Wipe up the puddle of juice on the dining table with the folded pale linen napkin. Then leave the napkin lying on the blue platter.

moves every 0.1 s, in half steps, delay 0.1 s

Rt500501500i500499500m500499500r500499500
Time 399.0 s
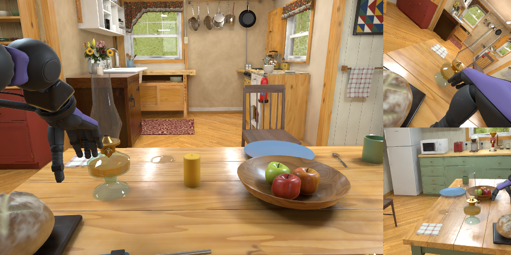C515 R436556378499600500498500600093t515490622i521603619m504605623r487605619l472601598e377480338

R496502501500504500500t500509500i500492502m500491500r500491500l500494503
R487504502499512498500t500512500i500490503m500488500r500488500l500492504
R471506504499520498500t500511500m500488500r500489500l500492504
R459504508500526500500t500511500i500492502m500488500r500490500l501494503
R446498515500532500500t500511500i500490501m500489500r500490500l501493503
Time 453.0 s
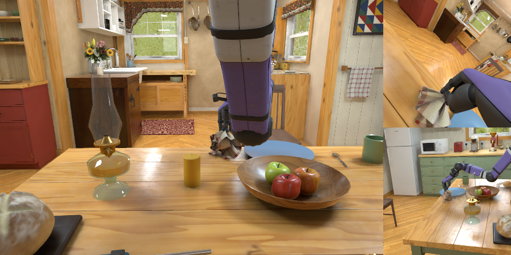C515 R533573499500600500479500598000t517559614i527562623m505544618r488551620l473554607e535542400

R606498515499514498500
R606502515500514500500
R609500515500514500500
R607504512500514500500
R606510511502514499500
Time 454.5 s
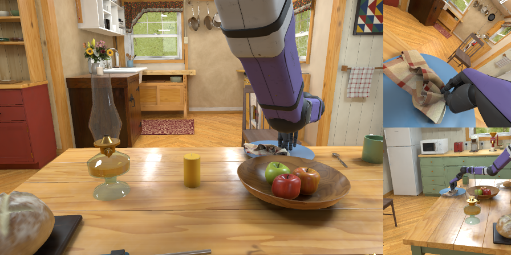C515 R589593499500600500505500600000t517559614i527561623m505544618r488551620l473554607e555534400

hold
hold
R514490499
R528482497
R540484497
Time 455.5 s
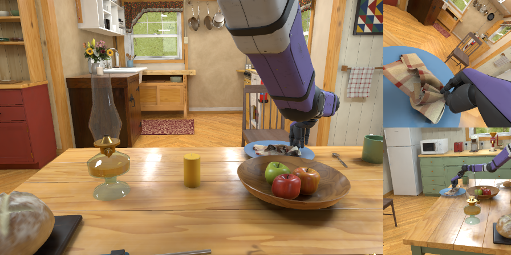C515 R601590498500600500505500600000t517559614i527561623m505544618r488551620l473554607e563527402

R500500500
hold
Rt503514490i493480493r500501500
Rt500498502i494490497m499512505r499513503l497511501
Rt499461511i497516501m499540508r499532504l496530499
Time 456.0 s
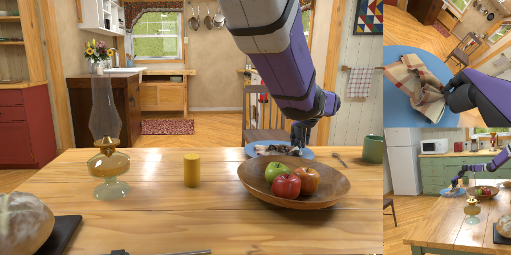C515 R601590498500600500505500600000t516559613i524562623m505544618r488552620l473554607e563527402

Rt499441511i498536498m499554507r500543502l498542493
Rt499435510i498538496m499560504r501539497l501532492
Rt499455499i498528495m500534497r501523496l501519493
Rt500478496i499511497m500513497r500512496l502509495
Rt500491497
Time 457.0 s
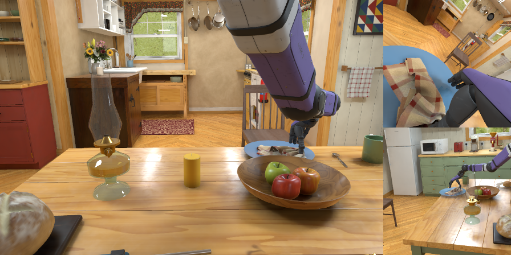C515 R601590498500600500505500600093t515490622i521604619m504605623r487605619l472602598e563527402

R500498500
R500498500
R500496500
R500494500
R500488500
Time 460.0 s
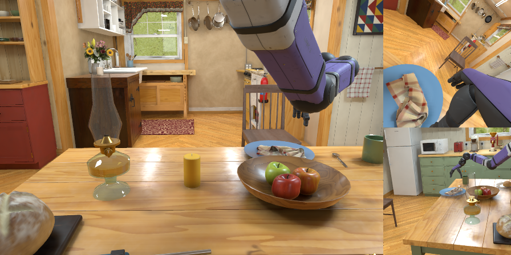C515 R601561495500600500505500600093t515490622i521604619m504605623r487605619l472602598e568523402

done
